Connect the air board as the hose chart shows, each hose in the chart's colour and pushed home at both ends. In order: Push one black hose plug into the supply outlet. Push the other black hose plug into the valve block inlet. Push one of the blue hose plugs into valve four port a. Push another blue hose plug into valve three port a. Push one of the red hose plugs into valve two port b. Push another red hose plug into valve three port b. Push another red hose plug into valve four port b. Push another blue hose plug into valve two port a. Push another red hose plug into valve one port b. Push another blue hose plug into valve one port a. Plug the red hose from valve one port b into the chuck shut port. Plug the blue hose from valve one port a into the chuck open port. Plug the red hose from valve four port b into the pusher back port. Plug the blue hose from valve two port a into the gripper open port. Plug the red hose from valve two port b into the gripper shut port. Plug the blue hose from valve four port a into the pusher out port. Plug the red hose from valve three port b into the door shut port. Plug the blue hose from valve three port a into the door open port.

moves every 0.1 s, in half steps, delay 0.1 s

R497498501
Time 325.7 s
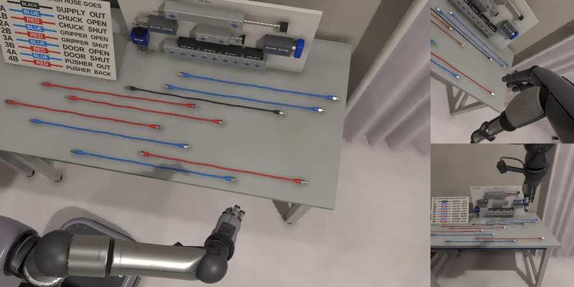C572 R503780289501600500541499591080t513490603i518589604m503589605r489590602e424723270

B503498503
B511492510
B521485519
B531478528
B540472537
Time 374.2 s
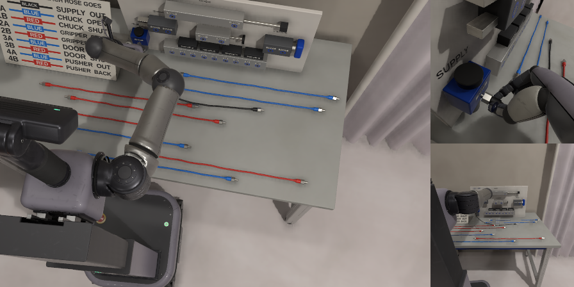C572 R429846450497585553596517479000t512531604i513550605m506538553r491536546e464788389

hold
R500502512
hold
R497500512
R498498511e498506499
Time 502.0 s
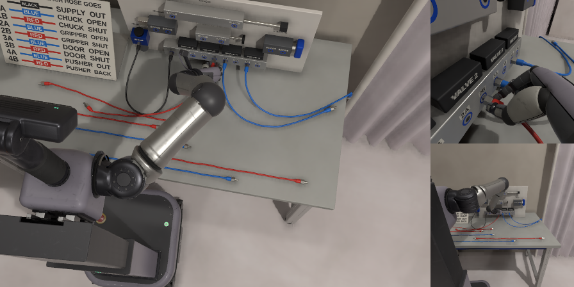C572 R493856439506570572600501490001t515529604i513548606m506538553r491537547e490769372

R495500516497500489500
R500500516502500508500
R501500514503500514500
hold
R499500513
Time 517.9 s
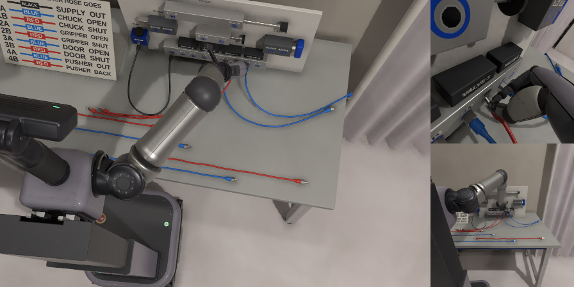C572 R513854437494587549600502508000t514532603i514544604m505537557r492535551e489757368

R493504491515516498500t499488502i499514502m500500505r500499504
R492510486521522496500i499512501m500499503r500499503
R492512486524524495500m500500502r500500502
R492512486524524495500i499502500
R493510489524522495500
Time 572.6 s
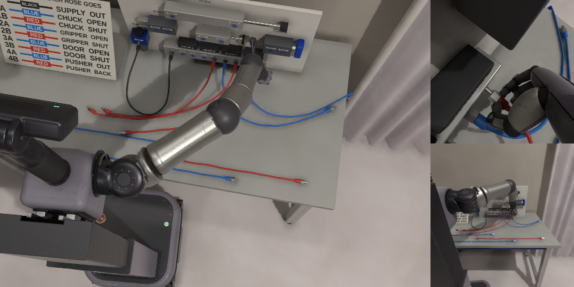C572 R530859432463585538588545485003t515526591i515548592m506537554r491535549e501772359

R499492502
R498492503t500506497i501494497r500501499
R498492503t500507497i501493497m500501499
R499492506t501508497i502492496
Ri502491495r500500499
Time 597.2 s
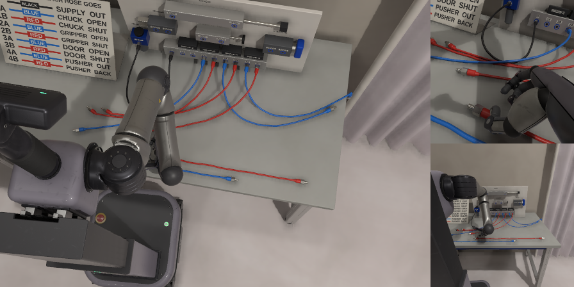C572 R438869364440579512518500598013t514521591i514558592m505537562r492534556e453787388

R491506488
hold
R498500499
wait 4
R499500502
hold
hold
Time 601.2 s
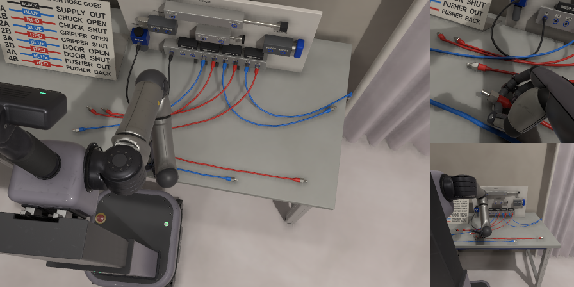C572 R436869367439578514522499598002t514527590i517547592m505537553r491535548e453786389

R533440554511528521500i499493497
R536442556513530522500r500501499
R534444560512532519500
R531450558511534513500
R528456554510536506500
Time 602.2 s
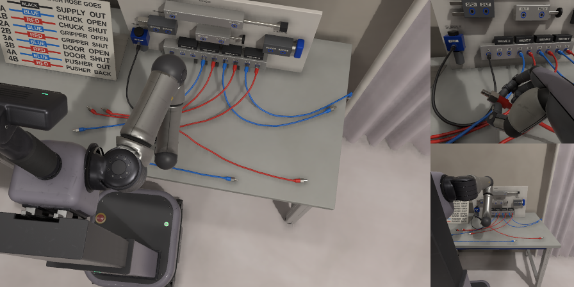C572 R450849392448563557568490573003t514526591i515547592m505538553r491536547e468765387

R523464551508540498500
R523468551507540497500
R526478550501540494500
R526490550497538489500
R526500550494538487500
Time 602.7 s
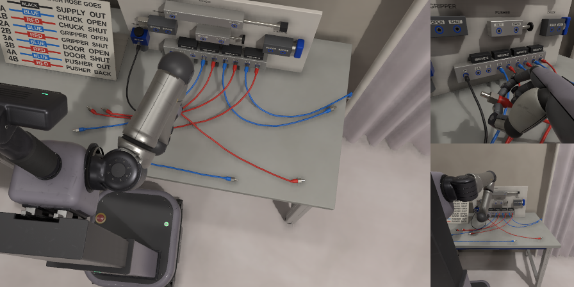C572 R457843404470562572586485549003t512527591i517547592m505538553r491536547e473757384

R527506549490538485500
R525508548488538486500
R525510548488536486500
R522510548488536486500
R522510548488536486500i500493496
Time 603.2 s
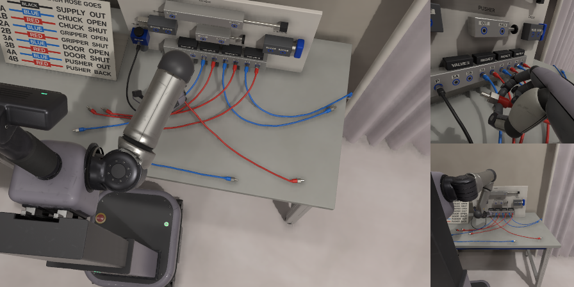C572 R464846415498570571594478525003t512527591i517547592m505538553r491536547e472756384

R522510546488536486500
R522514546488536486500
R520520549487536487500
R520526552483536490500
R519530553481536493500
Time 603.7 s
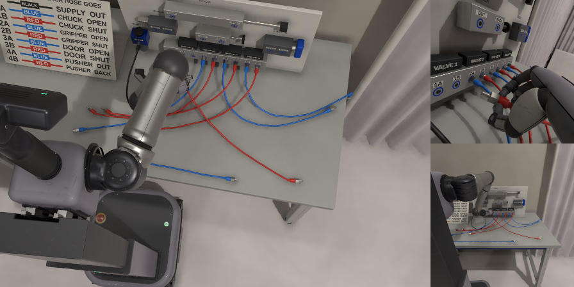C572 R470851427526577559595469499003t512527591i515547592m505538553r491536547e468760387

R519534553478534494500t501509496i502491495
R519536553480534495500t501511495i502490494
R516530551483526497500t501512494i502489493
R512520547489516498500t502513494i501489493
R506510534t503514493i501488492
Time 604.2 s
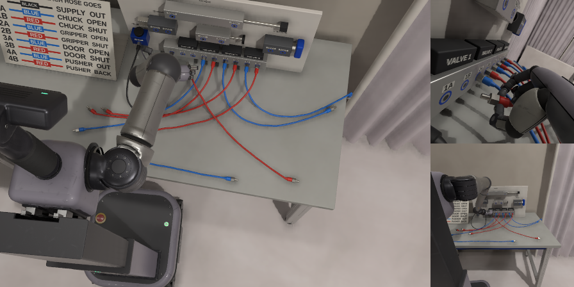C572 R475858438538582542593466484002t510527590i516546591m505538553r491536547e462769389

R503504518t504513494
Rt504509496i502492495
Rt503507498i501494497
hold
Ri498495497
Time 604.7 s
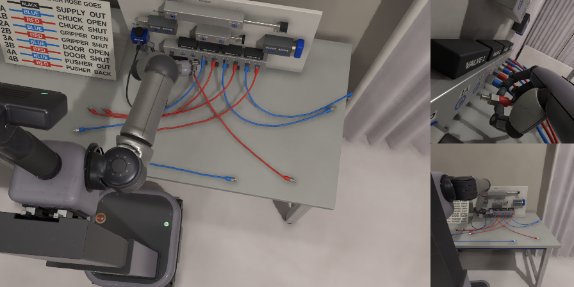C572 R475858439538582542592466484002t511527591i517546592m505538553r491536547e461771389

Rt503507497i499494497
hold
hold
Ri502493496
hold
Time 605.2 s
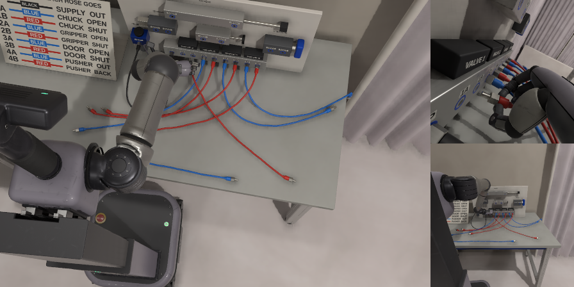C572 R475858439538582542592466484003t511527591i516547592m505538553r491536547e461771389

hold
R500498500498508499500
R503500502497516501500
R506500506497524501500
R506500506497524501500
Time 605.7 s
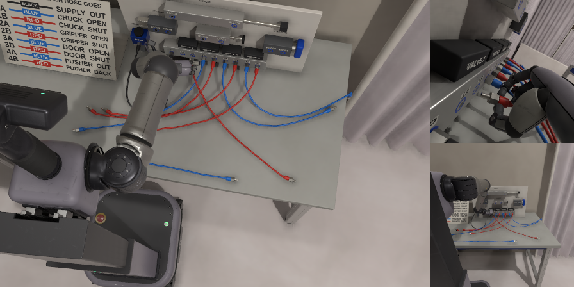C572 R476858440542583537591466475003t511527591i517547592m505538553r491536547e461773390

R504500505497518501500
hold
hold
hold
R503500499
R508502502
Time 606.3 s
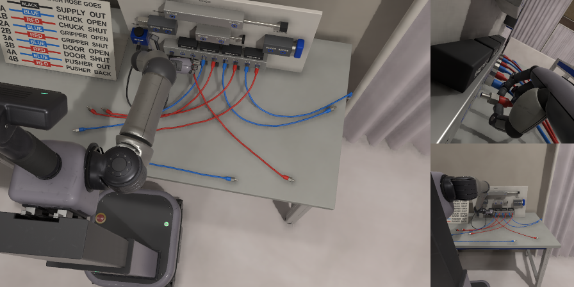C572 R477859440543584534589466470003t511527591i518546592m505538553r491536547e459775390

R509502505
R503500507
R497496505
Rt502509496
R493496503t503511495i500491495
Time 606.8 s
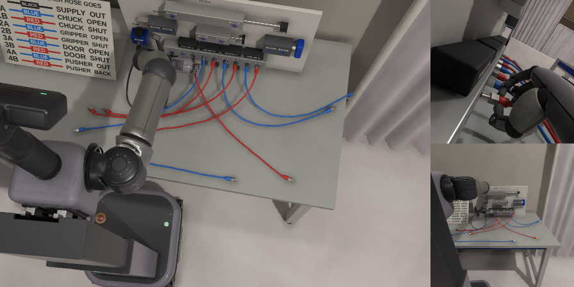C572 R478859441544584533589465470002t511527591i517546591m505538553r491536547e459775390

R492494502t503512494i500490494
R489494503t504513494i500489494
R489494503t504511494i500490494
R490496501t503507497i499494497
R492498502
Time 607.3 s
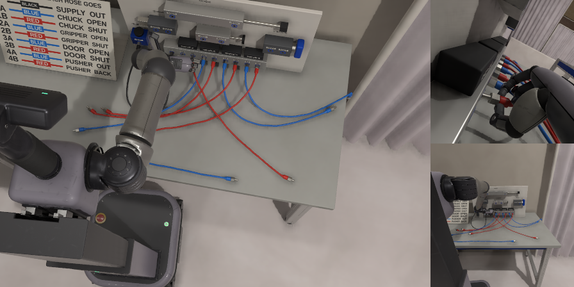C572 R476858442543584534589466471002t511527590i515547592m505538553r491536547e459775390

R492498505i502493496
Rt502507497
R496496507i502492495
R498498508t502509496i501490494
Rt502510495i500489493
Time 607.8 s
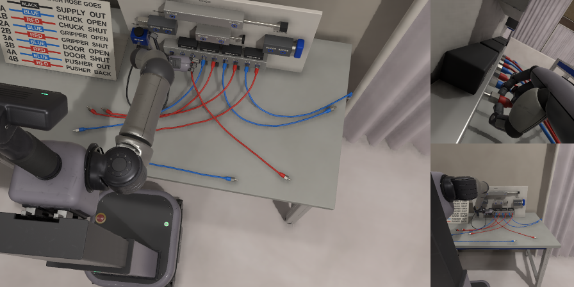C572 R476858442544584533589466470002t512527590i518547592m505538553r491536547e458776390

Rt503512495i500488493
Rt503513494i498488492
Rt503514493i500486490
Rt504512494i503486491
R497496501t504513494i503485490
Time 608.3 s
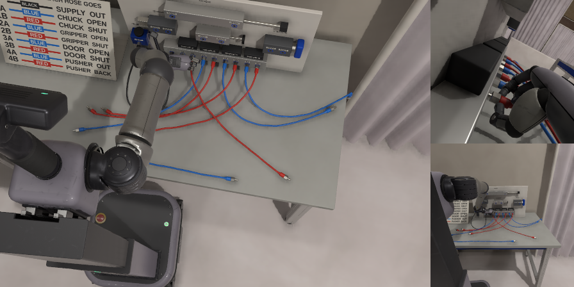C572 R476859443543584534589466470001t511528590i516548592m505538553r491536547e458776390

R497496501500498500500t504514493i503484489
R499496502500488500500t504515492
R500498504500478500500i504484488
R499498506500480500500
R497498510499488497500
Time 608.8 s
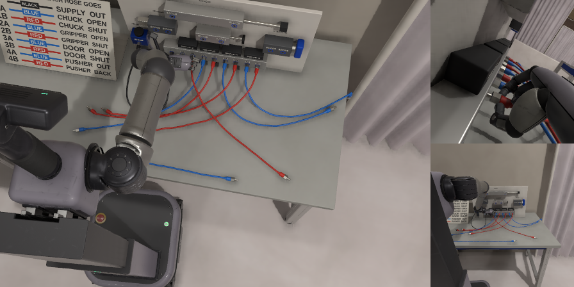C572 R476859443540584537591466479001t511528590i515547592m505538553r491536547e459774390

R496496511499496490500
R495496513498498485500
R495496513500498493500
R496498514502498508500
R496498514506498522500
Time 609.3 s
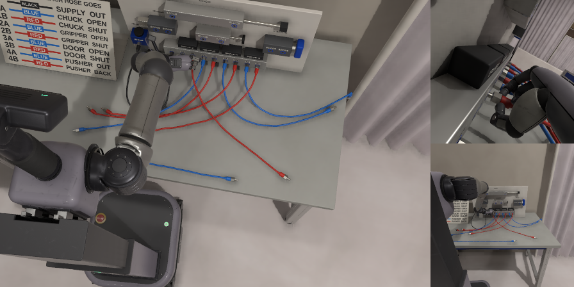C572 R476858444544582537590461480001t510529589i515548592m505538553r491536547e458775390

R495498516505498524500
R495498516501500510500
R494498518499500495500t505514494
R494498518498498487500
hold
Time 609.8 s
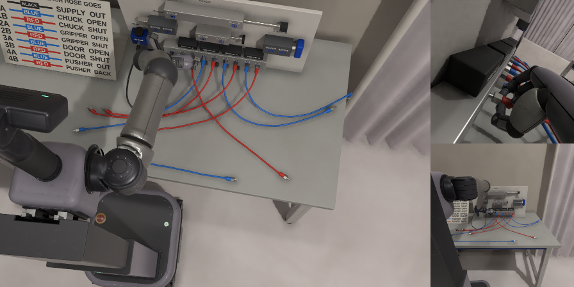C572 R476858444538584538592468479001t509529589i515548592m505538553r491536547e459774390

hold
hold
R496498507
R496498502t505510496i503487492
R497498501500500500500t501503499i501495498
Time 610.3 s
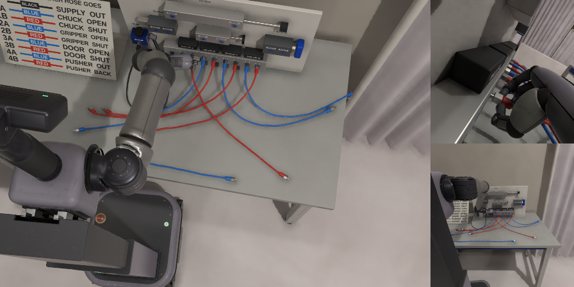C572 R476858444540584538592466480001t510529589i515548592m505538553r491536547e459774390

Rt500499500i500501500
R496498502t500498500i500502500
Rt500497500i500503500
Rt500496501i500503500
Rt502495501i499506499m500499504r500499504
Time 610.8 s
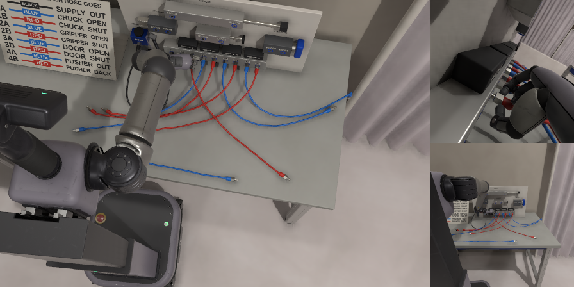C572 R476858445540584538592466480007t509525590i515552592m505538553r491536547e459774390

Rt504498500m500498506r500498505
Rt504499500m500499507r500498506
Rt503500500i500501500m500500505r500499504
R499498497m500501503r500500503
R499498490496496500500m500500503r500500502
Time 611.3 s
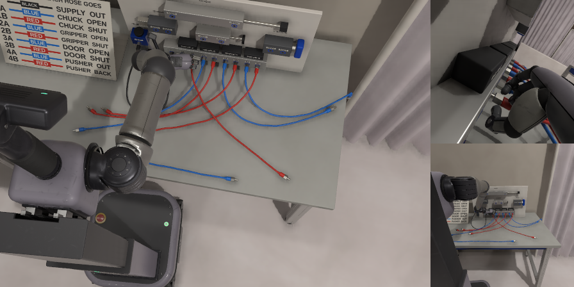C572 R476858445540584538592466480011t514522590i514557591m505536560r491534554e459774390

R499498483492494502500t501504500i500496500m500501503
R498500485t501505500i501495500r500500501
hold
R498498496i500495500
Rt500498500i500495500
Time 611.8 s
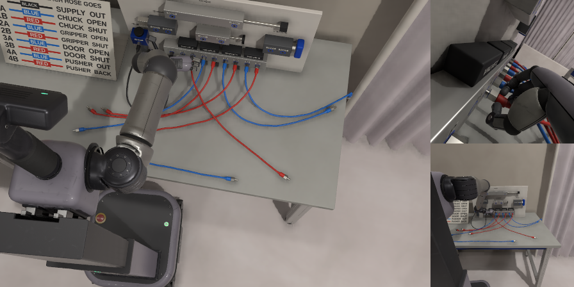C572 R476859443538585536593466484005t515527590i515552592m505537563r491534555e460772390

Rt500496500i501495500
Rt500501499i501497498m500500499
R498498499t501508496i502493495m500500497r500500498
Rt501515493i502489492
Rt501514493i502488492m500500497r500500497
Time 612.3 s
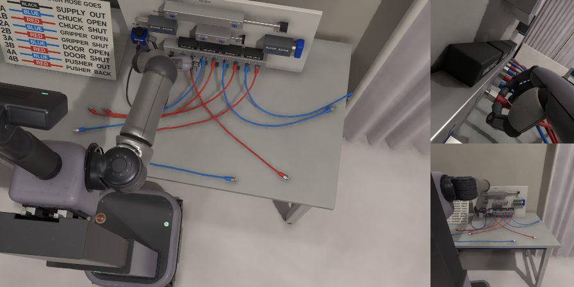C572 R476859443538585536593466484003t515527589i516548590m505537560r491534554e460772390

Rt502514494i502486492m500500497
Rr500500498
Rm500500497r500500498
Rt502514493r500500498
hold
Rm500500498r500500498
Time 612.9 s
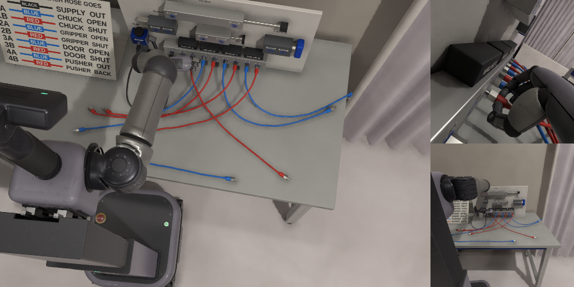C572 R476858443538585536593466484002t515528590i515548591m505537555r492534550e460772390

Rt502515492i503486490m500500498r500501498
R498498503
R496498507t502516492i503485490m500501498r500501498
R497498510
R497498510499498497500
R497498512498498487500
R497498512498498480500
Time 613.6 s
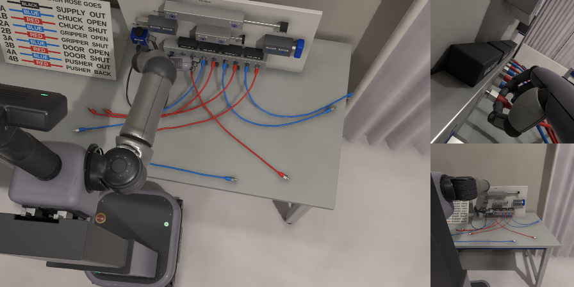C572 R476858443538585535592465484002t514528590i516548591m505538553r491535547e459773390

R496500514500500493500
R496500514503500511500
R497500517505500526500
R497500517506498529500
R498500520503498511500
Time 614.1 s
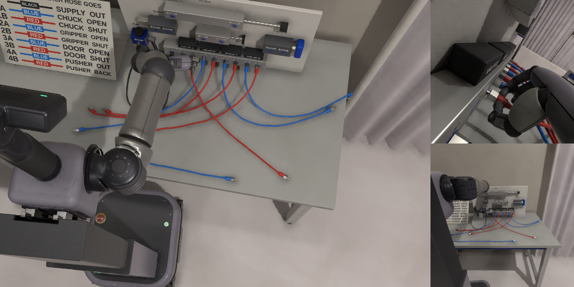C572 R476859443536586536593468483002t514528590i515548591m505538553r491535547e461772389

R497498521498498492500
R496498523498498485500
R495500520
hold
hold
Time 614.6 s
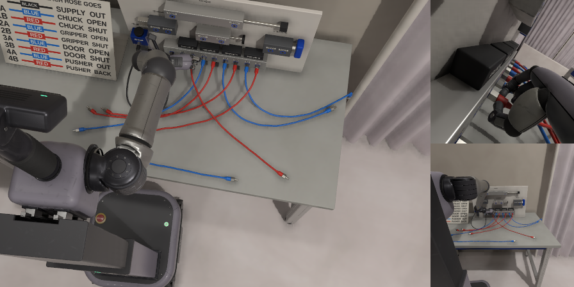C572 R476858444538585536592466484002t514529590i515549591m505538553r491535547e459774390

R498500508
R500500500t502512494i503488493r500501500
R499500497t501504498i501495498
R499498495t500499500i500501500r500499500
R497492493505498503500t500498500i500502500r500499500
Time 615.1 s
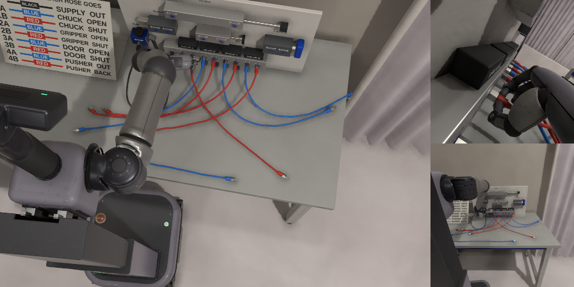C572 R476858444538585536593466484003t514528590i515549592m505538553r491536547e460773390

R496486491511498504500t500497501i500503500
R497480486516496508500t500496500i500504500
R496480484518496509500t500495501i499506500m500499504r500499504
R499484483518494509500t500498500m500498506
R500490481516496508500t500499500m500498506r500500506
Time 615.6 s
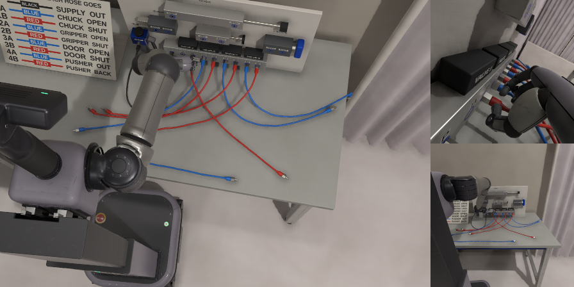C572 R475856442533583545594471484011t514523590i515555592m505537555r492534549e464767389

R501494487513496505500m500500505r500500505
Rm500500504
R499498497502500501500
hold
hold
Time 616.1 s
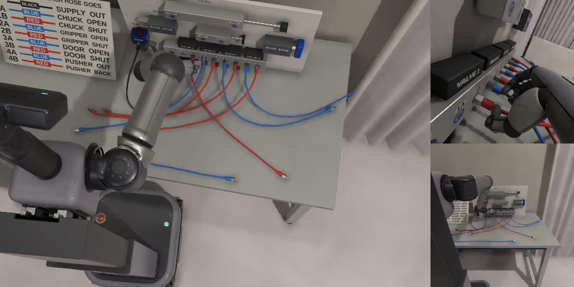C572 R475855440529581551596476484011t514523590i514557592m505536562r492534555e466766388

R493490484502494504500
R488480470505486508500
R478474452507478511500
R465474442509470512500
R446482438507466511500
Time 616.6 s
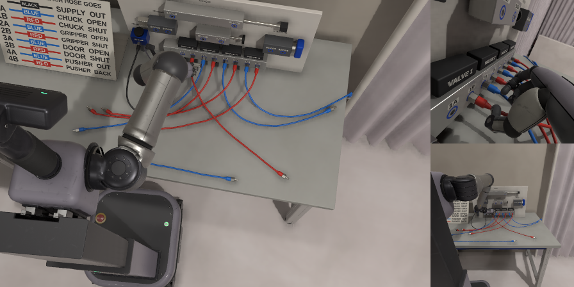C572 R473852435521580556598480492011t514523590i514557592m505536562r492534555e470759386

R430488442507462511500t500499500
R421494446506462510500
R420498447506462510500
R420500447505462508500
R420500447505462508500i500501500
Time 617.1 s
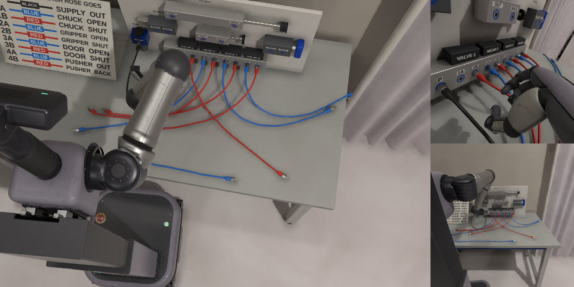C572 R457850423497578562598488519012t514522590i514557592m505536562r492534555e470756386

R420500447507462509500
R421498448506462510500t500499500
R421498448506460510500
R422498451507460509500
R421502448507460509500
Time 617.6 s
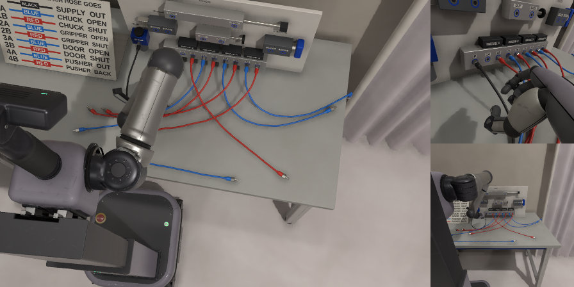C572 R439850412474575561589493546013t514521590i514558592m505536562r492534555e464759388

R422508447504462509500
R421514441502462508500
R419520437502462508500
R419522433501460510500
R420520431501460510500
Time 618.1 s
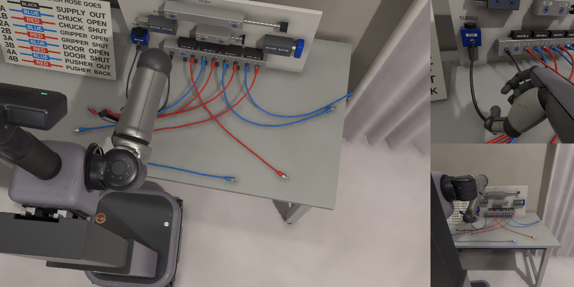C572 R421852399453571553572496569013t514521590i514558592m505536562r492534555e454767391

R420520431499460509500
R419520433500460507500
R420522436502460508500
R420522436501462510500
R421524437501462510500
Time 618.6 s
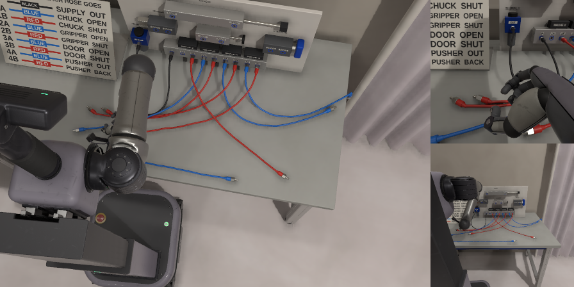C572 R403857384434567536548500588013t514521590i514558592m505536562r492534555e442778392

R422526435499462509500
R429534432500464507500e465556484
R434540431499468506500e487568478
R448538439497476505500e505566480
R463528452498482503500
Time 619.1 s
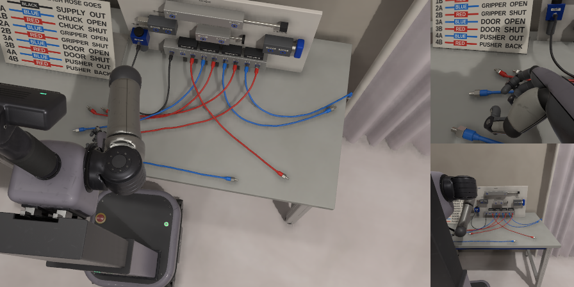C572 R387864369424562517523502597013t514521590i514558592m505536562r492534555e435791388

R480514472
hold
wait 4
R499500502
hold
hold
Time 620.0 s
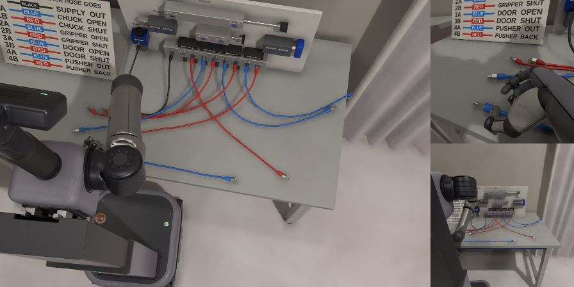C572 R383867364422562512517503598013t514521590i514558592m505536562r492534555e434794387

hold
R500500500
Rt500498503i499503504
Rt500490511i498513511
Rt501478514i498524512
Rt501475510i500524507
Rt500479503i501517501
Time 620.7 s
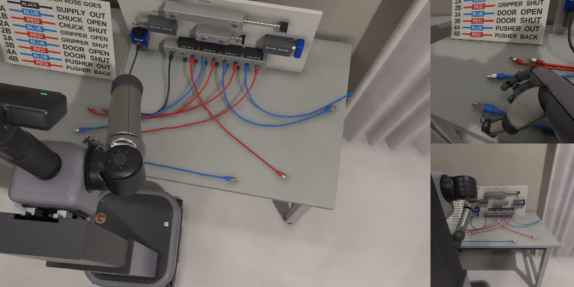C572 R383867364422562512517503598045t515501605i512581605m505536562r492534555e434794387

Rt498489499
Rt498495498
hold
R498502499t499504501i500496501
R498508496500504500500t500509501i500489501
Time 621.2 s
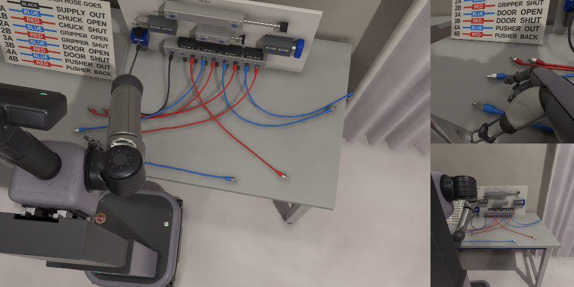C572 R383867364422562512517503598058t513491603i513588604m505536562r492534555e434794387

R496514495500506500500t500514501i500489501
R489516496500506500500t500513500i500487500
R484516500t500511500i500487500
R477514503t500513500i500488500
R477512503t500513500i500488500
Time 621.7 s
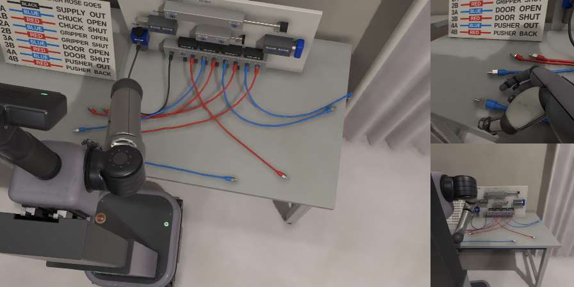C572 R381870364422561514520503598029t513510605i513567605m505536562r492534555e433798385

R485510502t500511500i500495500
R493508500i500495500
R499508502t500502500i500496500
R500508500i500497500
Rt500506499i500493499m500500499r500500499
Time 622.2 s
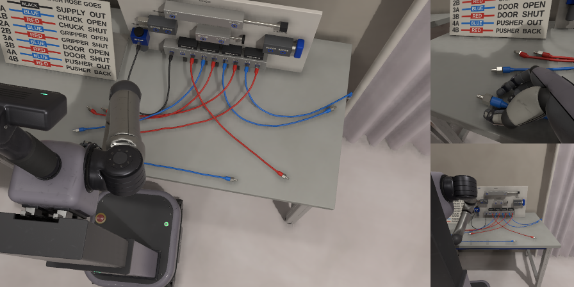C572 R379872364422561515520503598015t513520605i513559605m505536562r492534554e432799384

Rt501510498i501489498m500500497r500500498
Rt500506498i500492498r500500498
Rt500507498i500492498m500500497r500500498
Rt500505499i500495499m500500497r500500498
Rr500500498
